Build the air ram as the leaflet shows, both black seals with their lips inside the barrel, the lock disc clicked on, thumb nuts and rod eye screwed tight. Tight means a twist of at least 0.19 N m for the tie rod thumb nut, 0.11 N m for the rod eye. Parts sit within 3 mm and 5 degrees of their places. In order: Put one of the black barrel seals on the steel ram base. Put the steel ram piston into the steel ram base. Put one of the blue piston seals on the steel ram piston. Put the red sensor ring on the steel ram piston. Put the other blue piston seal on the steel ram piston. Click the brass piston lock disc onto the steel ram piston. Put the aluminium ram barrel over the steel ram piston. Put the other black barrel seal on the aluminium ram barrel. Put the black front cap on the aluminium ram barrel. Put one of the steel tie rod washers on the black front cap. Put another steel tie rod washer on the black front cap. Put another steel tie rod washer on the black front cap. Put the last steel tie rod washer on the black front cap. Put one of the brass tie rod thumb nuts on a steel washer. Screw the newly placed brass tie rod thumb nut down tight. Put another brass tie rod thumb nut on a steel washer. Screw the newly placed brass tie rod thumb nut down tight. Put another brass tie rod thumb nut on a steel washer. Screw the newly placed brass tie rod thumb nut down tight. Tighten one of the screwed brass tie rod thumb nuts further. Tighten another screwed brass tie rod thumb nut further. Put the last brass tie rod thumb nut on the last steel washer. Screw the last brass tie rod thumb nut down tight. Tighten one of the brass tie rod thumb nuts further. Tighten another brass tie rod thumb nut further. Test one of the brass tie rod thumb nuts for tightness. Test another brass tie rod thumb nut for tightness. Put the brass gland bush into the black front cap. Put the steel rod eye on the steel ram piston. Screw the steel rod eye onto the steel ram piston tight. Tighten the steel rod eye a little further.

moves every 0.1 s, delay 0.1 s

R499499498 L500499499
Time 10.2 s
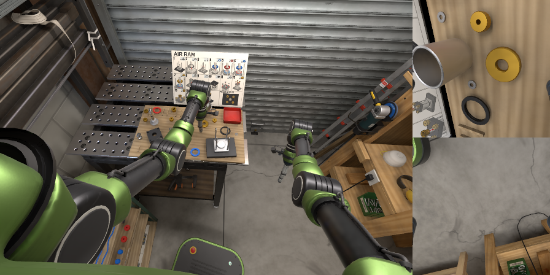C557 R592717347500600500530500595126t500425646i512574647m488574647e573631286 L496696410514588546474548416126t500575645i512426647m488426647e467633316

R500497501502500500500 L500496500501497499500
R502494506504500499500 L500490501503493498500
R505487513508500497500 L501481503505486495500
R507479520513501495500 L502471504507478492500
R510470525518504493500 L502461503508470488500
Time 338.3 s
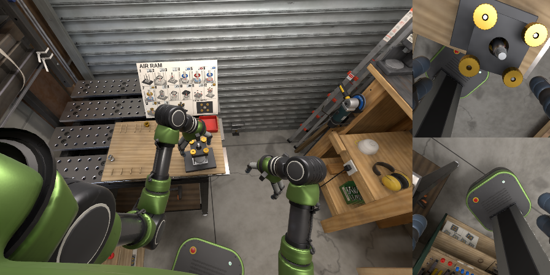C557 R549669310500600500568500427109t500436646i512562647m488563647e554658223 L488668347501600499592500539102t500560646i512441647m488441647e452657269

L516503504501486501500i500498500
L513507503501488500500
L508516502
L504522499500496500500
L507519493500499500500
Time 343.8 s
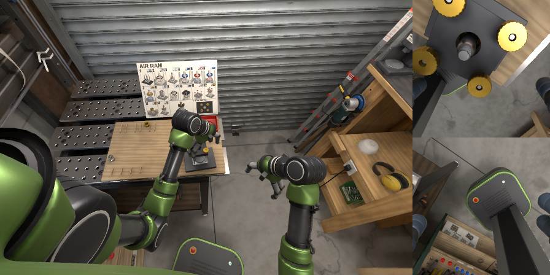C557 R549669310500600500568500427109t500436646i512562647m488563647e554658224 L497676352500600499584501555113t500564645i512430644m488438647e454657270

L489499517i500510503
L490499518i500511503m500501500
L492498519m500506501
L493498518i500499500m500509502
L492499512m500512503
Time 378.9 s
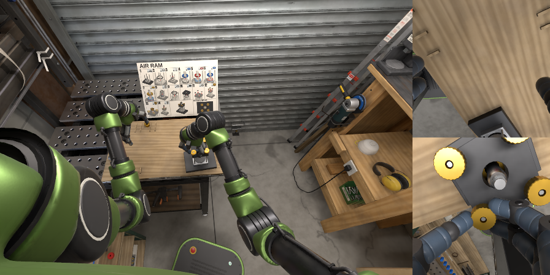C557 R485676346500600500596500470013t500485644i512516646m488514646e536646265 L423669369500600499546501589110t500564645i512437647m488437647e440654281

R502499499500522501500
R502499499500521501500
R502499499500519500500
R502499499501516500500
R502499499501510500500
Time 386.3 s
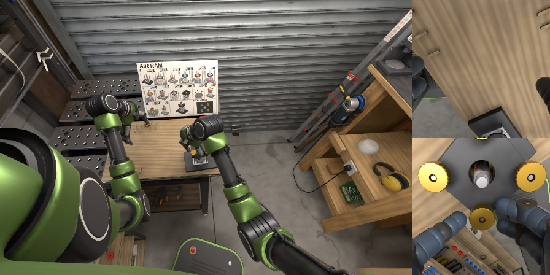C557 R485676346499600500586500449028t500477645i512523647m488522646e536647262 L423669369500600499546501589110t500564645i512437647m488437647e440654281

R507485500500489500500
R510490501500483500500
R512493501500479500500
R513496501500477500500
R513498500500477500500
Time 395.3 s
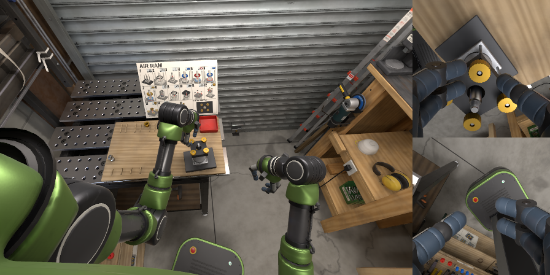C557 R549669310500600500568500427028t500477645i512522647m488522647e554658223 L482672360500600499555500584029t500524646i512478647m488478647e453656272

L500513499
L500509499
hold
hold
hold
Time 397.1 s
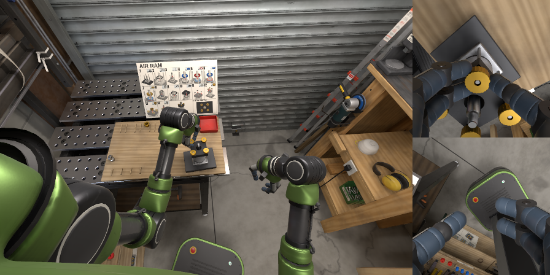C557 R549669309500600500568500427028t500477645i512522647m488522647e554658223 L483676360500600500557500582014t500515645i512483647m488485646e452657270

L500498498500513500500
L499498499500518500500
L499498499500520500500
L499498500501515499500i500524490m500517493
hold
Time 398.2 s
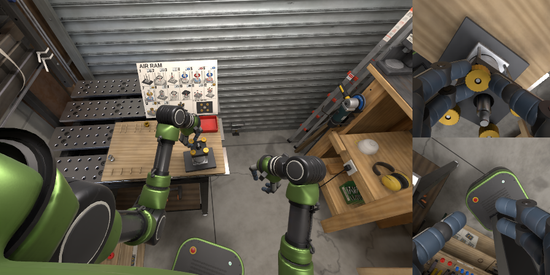C557 R549669310500600500568500427028t500477645i512522647m488522647e553658223 L483676360500600500576500564012t500514644i512482647m488487646e452656272

L499499500500519500500
L498499501501520500500
L498498501501520500500t500477488i500525489m500514494
L498498501501520500500
L498499502500517500500i500527488m500512494
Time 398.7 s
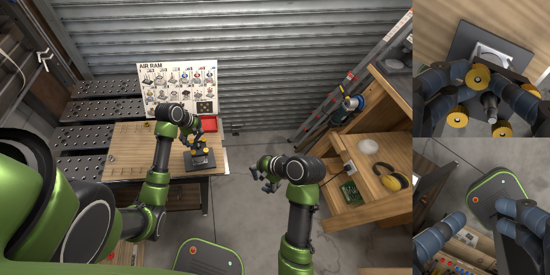C557 R549669310500600500568500427028t500477645i512522647m488522647e553658224 L483676360500600500589500545012t500514644i512481647m488490645e452656275

L498499502500512499500m500508496
L498498501500509499500
L498498502500507500500i500528487m500505498
L499499502500507500500
L499499502500508500500
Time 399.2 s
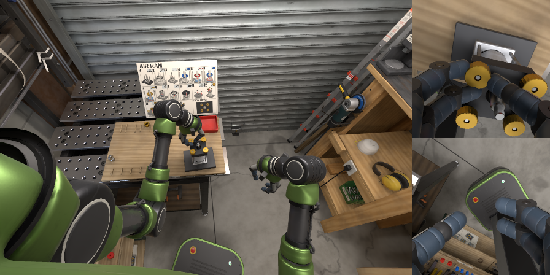C557 R549669310500600500568500427028t500477645i512522647m488522647e554658224 L483676360500600500596500528009t500513644i512481647m488494644e452655278

L499499501500512500500
L498498501501515500500t500479490i500530486m500504498
L499498502501512500500
L499498502
L499499502500503499500m500502499
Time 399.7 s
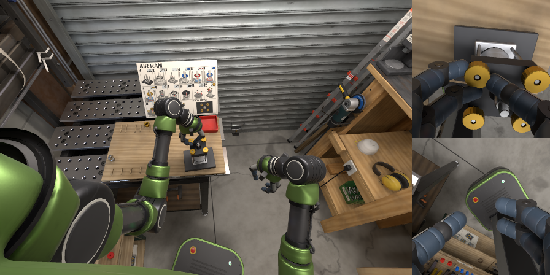C557 R549669310500600500568500427028t500477645i512522647m488522647e554658224 L483676360500600500599500512008t500513644i512480647m488495643e452655280

hold
hold
Li500532485m500501499
L500499499500500500500
hold
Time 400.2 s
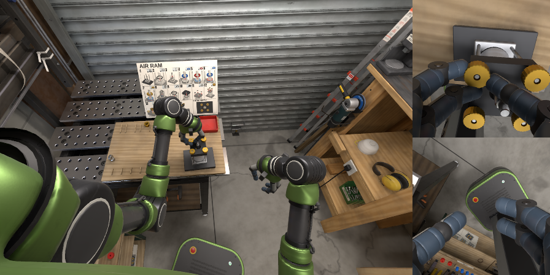C557 R549669310500600500568500427028t500477645i512522647m488522647e554658223 L483676360500600500599500510008t500512644i512480647m488495643e452655280

hold
hold
L500499499500500500500
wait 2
Li500532484m500501500
Lt500485493i500524490
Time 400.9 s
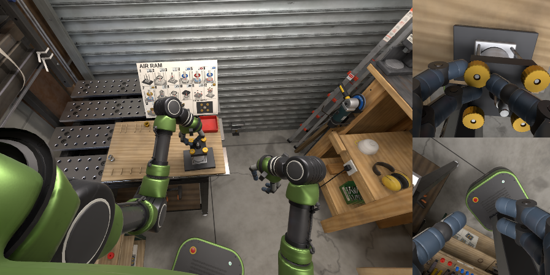C557 R549669310500600500568500427028t500477645i512522647m488522647e554658223 L483676360500600500599500511008t500512644i512479647m488494644e452655280

L499499500t500496498i500507498m500501500
L499499500500497500500t500501500i500499500m500499500
L499499501500483500500t500502500i500498500m500498500
L499499501500468500500t500503500i500497500m500496500
L499499501501456500500t500504500i500496500m500493500
L499499500501451500500t500506501i500498500m500487502
L499499500501450500500t500507501i500502499m500485502
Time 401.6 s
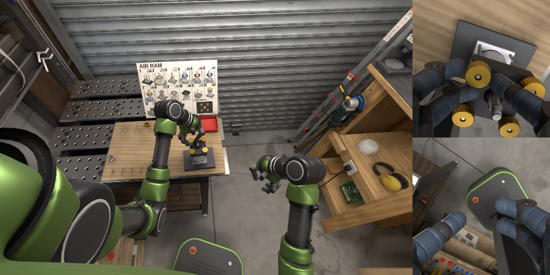C557 R549669310500600500568500427028t500477645i512522647m488522647e554658223 L483676360500600499592501540016t500517644i512475648m488491644e452656276

L499499499501454500500t500506501i500504499m500488502
L500499500501469500500t500502501m500496501
L500499499501484500500m500500501
hold
hold
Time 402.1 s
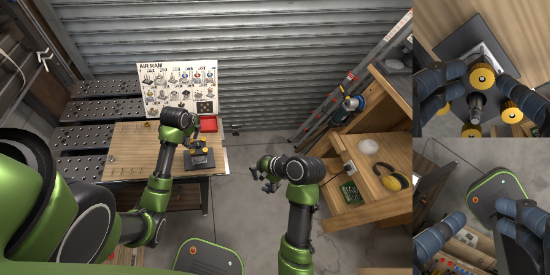C557 R549669310500600500568500427028t500477645i512522647m488522647e554658223 L483676361500600500555500583028t500523646i512478647m488478646e452657270

hold
L499500501500501500500t500495500i500505500m500505500
L499500503
L499500503500501500500t500495500i500505500m500505500
L499499501t500499500i500506500m500505500
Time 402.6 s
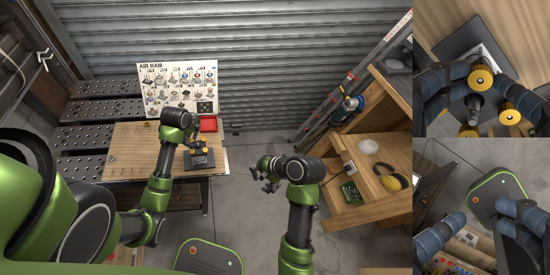C557 R549669310500600500568500427028t500477645i512522647m488522647e554658223 L482676361500600500555500584020t500519646i512482647m488482647e452657271

Li500501500m500505500
Lt500495498i500505498m500503499
L500499499500501500500t500484494i500512495m500509496
Lt500480491i500516493m500513494
Li500515494
L500499499501501500500t500481491i500517493m500514494
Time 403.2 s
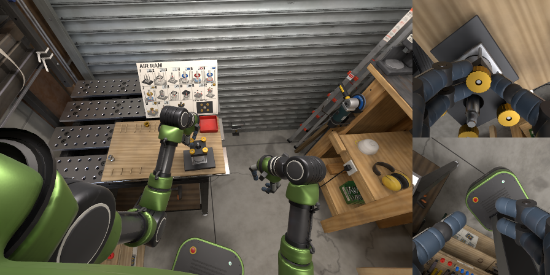C557 R549669309500600500568500427028t500477645i512522647m488522647e554658223 L482676361500600500556500583014t500516645i512483647m488486646e452656271

L500499499501503500500t500479490i500519492m500516493
L500499499501506500500t500477488i500521491m500518492
L500499499500510500500t500476488i500522491
L500498499500514500500
L499498499500518500500
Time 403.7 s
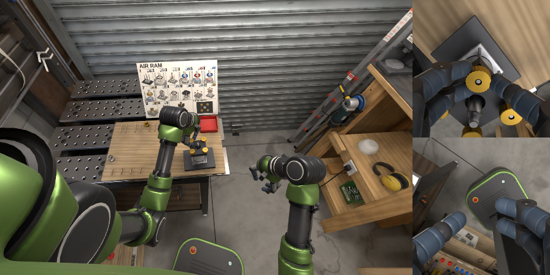C557 R549669310500600500568500427028t500477645i512522647m488522647e554658223 L482677362500600500562500578014t500515644i512483647m488486646e452656271

L499498499500520499500
L499499500500515499500
Li500524489m500515493
hold
hold
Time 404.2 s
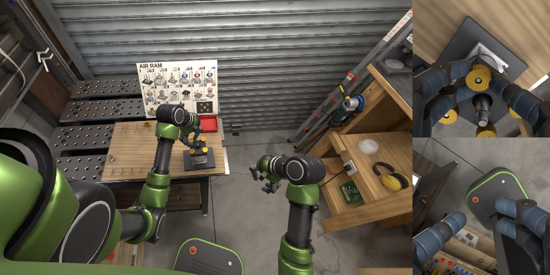C557 R549669310500600500568500427028t500477645i512522647m488522647e554658223 L482676361500600500577500564012t500515644i512482647m488488645e452656273

hold
L499499500501507500500
L499499500501515500500
L499499500500520500500
L499498500500521500500
L498498501500522500500
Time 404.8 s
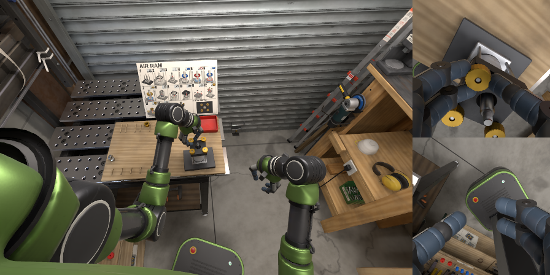C557 R549669310500600500568500427028t500477645i512522647m488522647e554658223 L483677361500600500586500551012t500514644i512482647m488489645e452656275

L498498501500522500500t500478489i500526488m500512494
L498498502500522500500
L498498502500522499500i500527488m500509496
L498498502500522499500m500506498
L499498502501521499500t500479490i500528487m500504498
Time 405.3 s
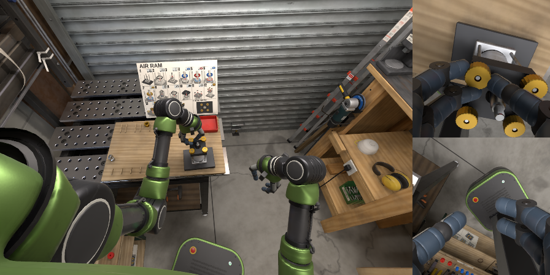C557 R549669310500600500568500427028t500477645i512522647m488522647e554658224 L483677361500600500598500522009t500513643i512481647m488494643e452655279

L499498502501515500500
hold
Li500530486m500502499
hold
hold
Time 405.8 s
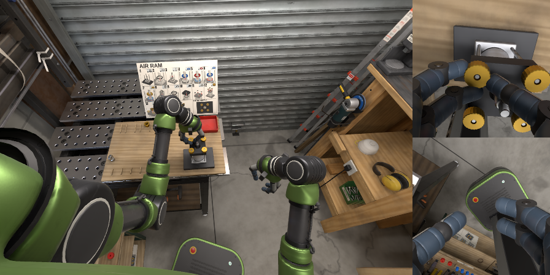C557 R549669310500600500568500427028t500477645i512522647m488522647e554658223 L482676361500600500600500506008t500512643i512480647m488495643e452654281

hold
L500499500500500499500t500490496i500517494m500501500
L500499500500496500500t500499500i500501500m500501500
L499499501500483500500t500502500i500499500m500499500
L499499501500468500500t500503500i500498500m500497500
L499499501500456500500t500503500i500497500m500496500
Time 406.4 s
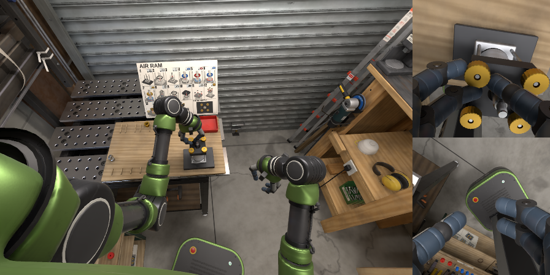C557 R549669310500600500568500427028t500477645i512522647m488522647e554658223 L482676361500600500599500517012t500515644i512478648m488494643e452655281

L499499500500450500500t500503500i500496500m500496500
L499499500501448500500i500499500m500496500
L499499500501451500500i500501500
L500499499501465500500t500500499
L500499499
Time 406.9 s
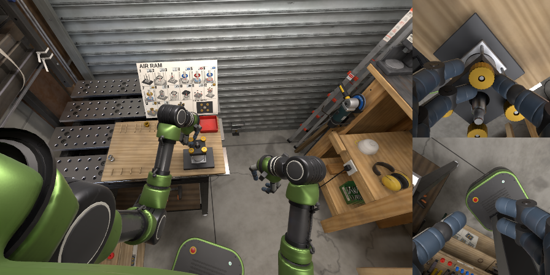C557 R549669310500600500568500427028t500477645i512522647m488522647e554658223 L482676362500600499563501578020t500519644i512476648m488489643e452656272

L499499499501494500500m500501500
L499500499
hold
Lt500498500
L499499500t500504502i500508499m500493503
L498499502
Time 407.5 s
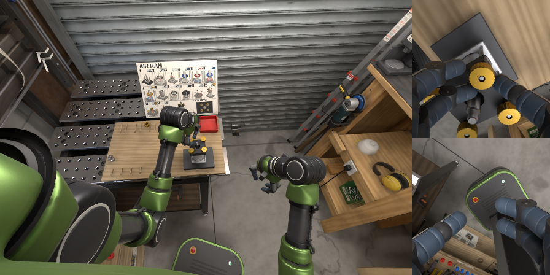C557 R549669310500600500568500427028t500477645i512522647m488522647e554658223 L482676362500600500555500584020t500520644i512476648m488489643e452657271

L497499503i500507499
Li500506499
Lt500495499i500504499m500502500
Lt500485495i500511496m500510497
L500500499500501501500t500477490i500518492m500518493
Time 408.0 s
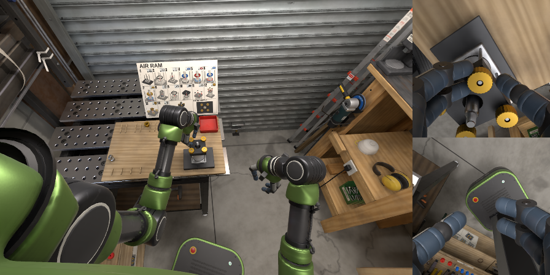C557 R549669310500600500568500427028t500477645i512522647m488522647e554658223 L482676363500600500555500584022t500522645i512484647m488483646e452656272

Lt500478489i500520491m500518492
Lt500478490i500520491m500519492
L500499499500501500500
L500499499500502499500
L500499499500504499500
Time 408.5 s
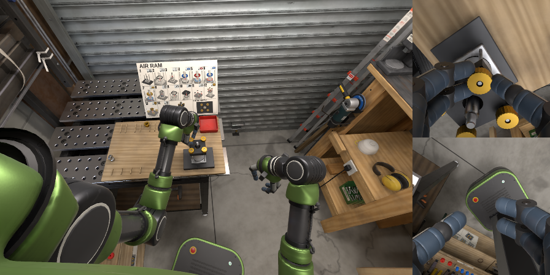C557 R549669310500600500568500427028t500477645i512522647m488522647e554658223 L481676363499600500556501583014t500517643i512485646m488486645e452656272

L500499499500508500500
L501499499501512500500
L501499499501516500500
L501499499500520500500
L500499499500518500500
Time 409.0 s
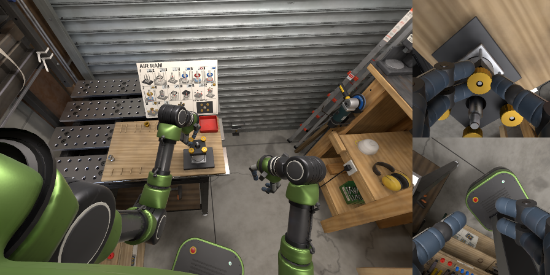C557 R549669310500600500568500427028t500477645i512522647m488522647e554658223 L482676363500600500567500574014t500517643i512485646m488486645e452656273

L500499499500512500500
Li500523490m500515493
hold
hold
L499499500501507500500
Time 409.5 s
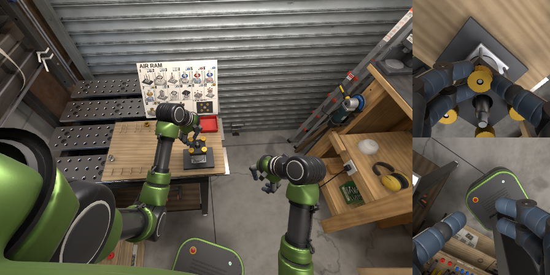C557 R549669310500600500568500427028t500477645i512522647m488522647e554658223 L482677363499600500577501564013t500516643i512484646m488488645e452656274

L499499500501513500500
L499499500500518499500
L499499500500519499500
L499499501500519500500
L499498501500520500500
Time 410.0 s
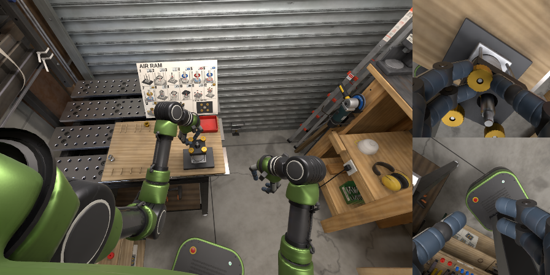C557 R549669310500600500568500427028t500477645i512522647m488522647e554658224 L482677362500600500588500547012t500516643i512484647m488490644e452656277

L499498501500520500500t500480491i500524489m500512495
L499499502500520500500
L499499502501516500500
L499498503501512499500t500480491i500527488m500508496
L499498502500508499500
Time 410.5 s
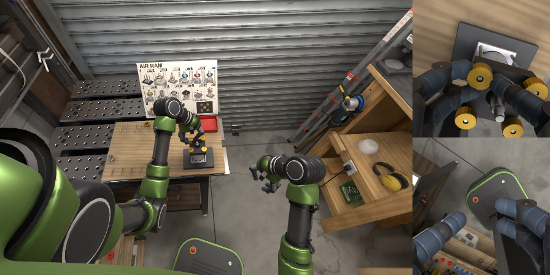C557 R549669310500600500568500427028t500477645i512522647m488522647e554658224 L482677362499600500597501524010t500515643i512483647m488493644e452655280

L499498501500507500500
L500498501500507500500i500528487m500505498
L500499501500508500500
L499499501500511499500
L499499501501514499500
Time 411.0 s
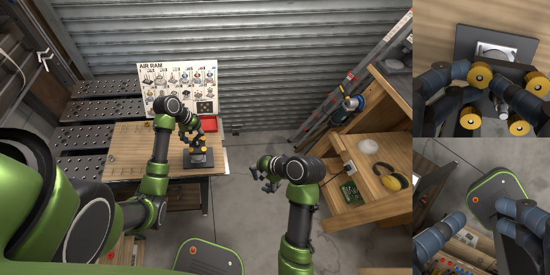C557 R549669310500600500568500427028t500477645i512522647m488522647e554658224 L482677362499600500599501513009t500515643i512482647m488495643e452654282

L500499502501512500500t500480491i500530486m500503499
L500498502
Lm500501500
hold
hold
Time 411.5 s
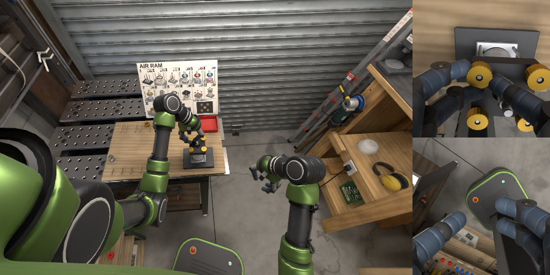C557 R549669310500600500568500427028t500477645i512522647m488522647e554658224 L482676362499600500600501500009t500515643i512482647m488496643e452654283

L500500499500500500500
hold
Li500531485
hold
L500499499500500500500
hold
Li500532484m500501500
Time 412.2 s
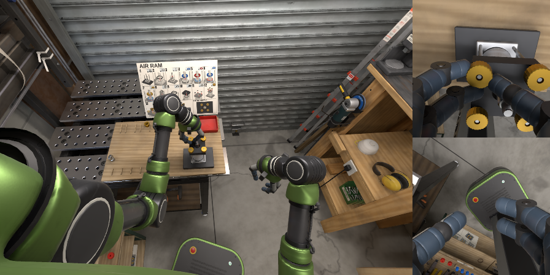C557 R549669310500600500568500427028t500477645i512522647m488522647e554658223 L482676362499600500600501501009t500515643i512482647m488496643e452654283

hold
L500499499500500500500
hold
Lm500499500
hold
Lt500484493i500526489
L500499500t500494498i500511497m500501500
L500499502500499499500t500501500i500499500m500499500
L500499502500485499500t500502500i500498500m500498500
L499499502501467499500t500503500i500498499m500497500
L499499502501453500500t500504500i500497499m500495500
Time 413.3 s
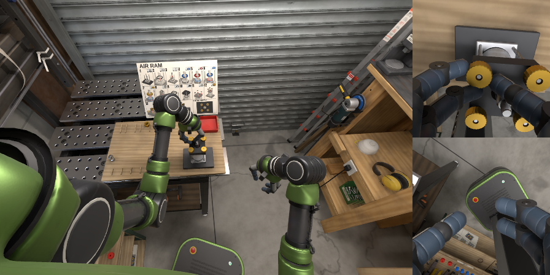C557 R549669310500600500568500427028t500477645i512522647m488522647e554658223 L482676362499600500600501506012t500517644i512479648m488495644e452654283

L499499502501447500500i500497500
L499499501501445500500m500496500
L499499501501447500500
L499499500501462500500t500499500
L500499500501479500500
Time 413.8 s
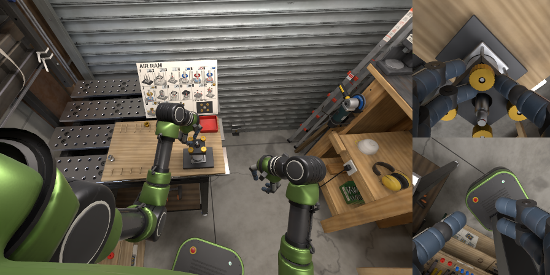C557 R549669310500600500568500427028t500477645i512522647m488522647e554658223 L481676363499600499569501572021t500521644i512477647m488489644e452656274

L500500499501493500500
Lm500502500
Lt500498499m500503500
hold
L499499500t500503501i500507499m500495502
L499499501t500504502
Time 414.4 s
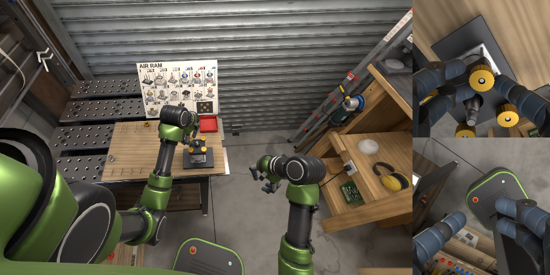C557 R549669310500600500568500427028t500477645i512522647m488522647e554658223 L482676363500600500555500584021t500520644i512477647m488488645e452656272

L499499502i500507500
Li500506500
Li500506499
Lt500496499i500504498m500503499
Lt500485495i500511495m500511496
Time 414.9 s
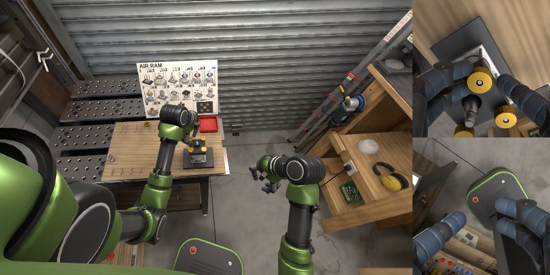C557 R549669310500600500568500427028t500477645i512522647m488522647e554658223 L481676364499600500555500583023t500524645i512484647m488483646e453656273

L500500500500501499500t500477490i500518492m500518493
Lt500479490i500520491m500518492
Lt500480490i500521491m500519492
L500498499500502500500t500480491
L500498499500504500500
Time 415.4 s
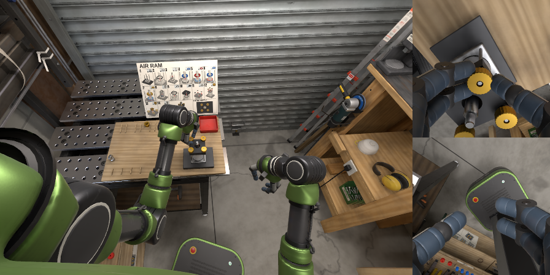C557 R549669310500600500568500427028t500477645i512522647m488522647e554658223 L481677364500600500556500583014t500517643i512486646m488486645e452656273

L501498499501508500500
L501498499501511500500
L501498499501513500500
L501499499500512500500
L501499499500511500500
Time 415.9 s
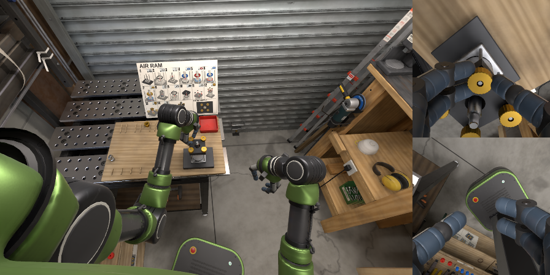C557 R549669310500600500568500427028t500477645i512522647m488522647e554658223 L481676364500600500564500577014t500517643i512486646m488487645e452656273

L500498500500509500500
L500499500500509500500
L500499500500508499500
L500499500501507499500
Li500523489m500516493
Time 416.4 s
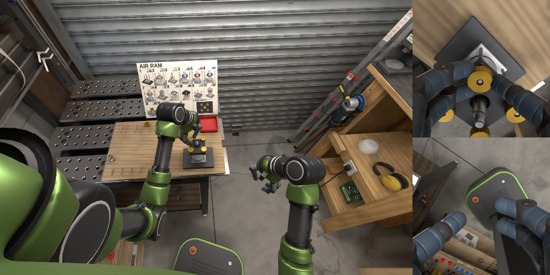C557 R549669310500600500568500427028t500477645i512522647m488522647e554658223 L482676364500600500574501567013t500517643i512484647m488488645e452656275

hold
L500499501500501500500
hold
hold
L499499501500507500500
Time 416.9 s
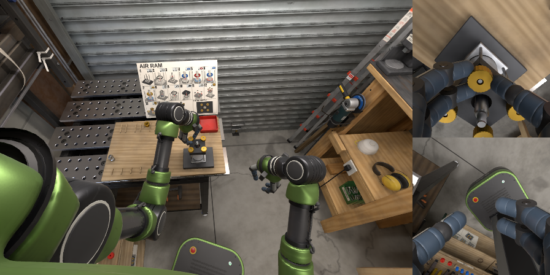C557 R549669310500600500568500427028t500477645i512522647m488522647e554658224 L482676364500600500577500564013t500517643i512484647m488488645e452656275

L499499500501513500500
L500499500501518500500
L500499501501519500500
L499499501500520500500t500481492i500524489m500513494
L499498501500520499500
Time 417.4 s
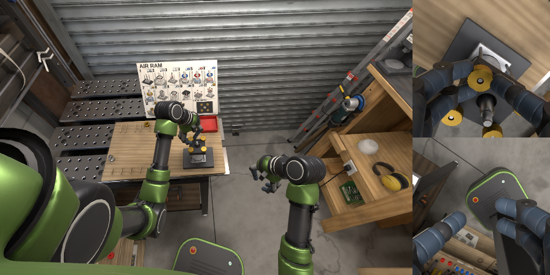C557 R549669310500600500568500427028t500477645i512522647m488522647e554658224 L482677363500600500588500548012t500516643i512484647m488490645e452655278

L499499501500520499500
L499499502500520500500
L499498502500516500500i500526488m500510495
L499498502501512500500t500480492i500528488
L500499501500509499500
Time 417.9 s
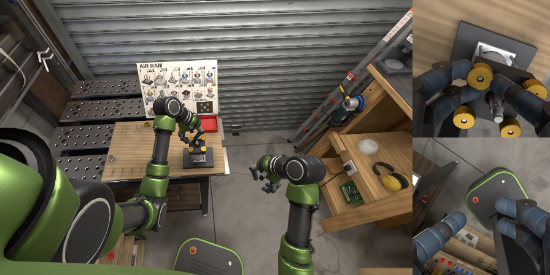C557 R549669310500600500568500427028t500477645i512522647m488522647e554658224 L482677363500600500597501524010t500516643i512483647m488494644e452655281

L500498501500507500500t500481491i500529486m500507497
L500499501500507500500
L500499501500507500500
L500499501500511499500
L500499501500514499500i500530485m500504498
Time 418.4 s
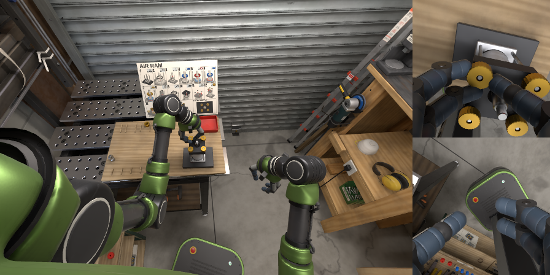C557 R549669310500600500568500427028t500477645i512522647m488522647e554658224 L482676363500600500599500512009t500515643i512482647m488496643e452654283

L500499501501512499500
L500499501501507500500
hold
Li500531485m500502500
hold
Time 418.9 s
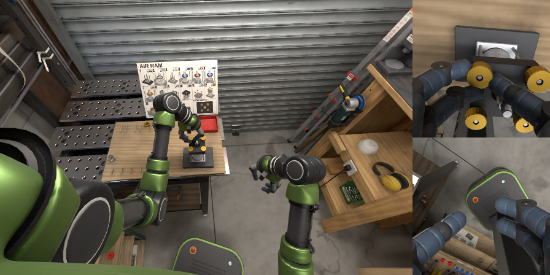C557 R549669310500600500568500427028t500477645i512522647m488522647e554658224 L482677363500600500600500501009t500515643i512482647m488496643e453654284

hold
L500500499500500500500
hold
hold
Lt500482492i500532484m500501499
L500499499500500500500
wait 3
L500499499500500500500
